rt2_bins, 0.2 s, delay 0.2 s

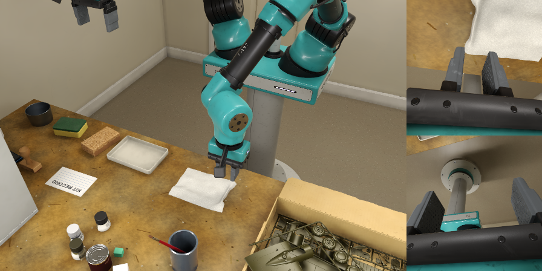R 620 -295 377, 0 0 -100, 0 -100 0, 94. L 684 144 72, -1 0 -100, 5 -100 0, 27. Camera 1291 420 729, -68 -39 -63, -49 87 -1

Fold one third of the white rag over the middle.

0 128 128 128 128 128 128 0 133 129 110 128 128 128 191
